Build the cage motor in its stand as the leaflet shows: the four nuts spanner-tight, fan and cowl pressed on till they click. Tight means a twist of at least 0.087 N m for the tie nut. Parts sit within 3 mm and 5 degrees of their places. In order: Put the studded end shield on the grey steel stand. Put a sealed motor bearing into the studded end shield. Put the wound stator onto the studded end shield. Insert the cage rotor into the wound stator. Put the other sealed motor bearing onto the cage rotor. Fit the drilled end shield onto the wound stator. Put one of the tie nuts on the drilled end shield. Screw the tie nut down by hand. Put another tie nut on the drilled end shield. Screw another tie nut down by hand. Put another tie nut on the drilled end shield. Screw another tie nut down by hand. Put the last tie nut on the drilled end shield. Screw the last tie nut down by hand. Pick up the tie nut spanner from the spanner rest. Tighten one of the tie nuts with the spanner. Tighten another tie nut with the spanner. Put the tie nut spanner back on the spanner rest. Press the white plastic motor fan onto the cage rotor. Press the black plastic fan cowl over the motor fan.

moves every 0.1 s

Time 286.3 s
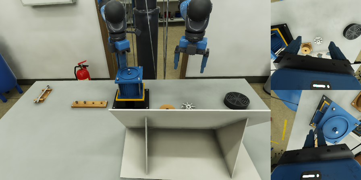C539 R481593408501600499557499418015e462546485 L552592395499600499592500462094e565545473

R500500500
R500498499500500500497
R500496499500499500500
R500494499499498500500
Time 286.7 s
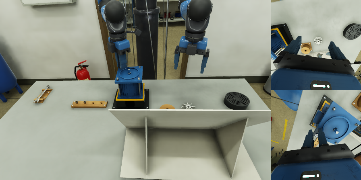C539 R481593409500600500558500418020e462546485 L552592395499600499592500462094e565545473

R501493499499496500500
R501495499500492500500
R500498500500488500500
R499500502500482500500
